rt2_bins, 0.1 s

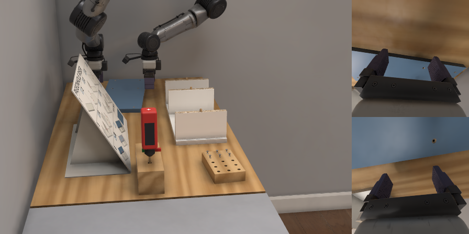R 302 -66 838, 0 0 -100, 65 -76 0, 94. L 471 78 838, 0 0 -100, 65 -76 0, 94. Base. Camera -1131 1452 1477, 61 -71 -36, -76 -65 -1

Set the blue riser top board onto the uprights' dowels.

0 128 129 121 128 128 128 0 127 128 121 128 128 128 0 128 128 128
